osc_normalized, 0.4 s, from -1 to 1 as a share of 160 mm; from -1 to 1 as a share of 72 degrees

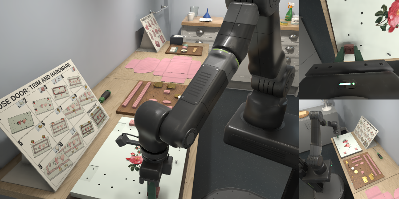R 223 546 35, 0 0 -100, 35 -94 0, 29. Base. Camera -24 922 545, 51 -73 -46, -82 -57 0

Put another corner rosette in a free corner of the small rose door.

[0.010, -0.009, -0.005, 0.000, 0.000, 0.000, 1.00, 0.000, 0.000, 0.000]
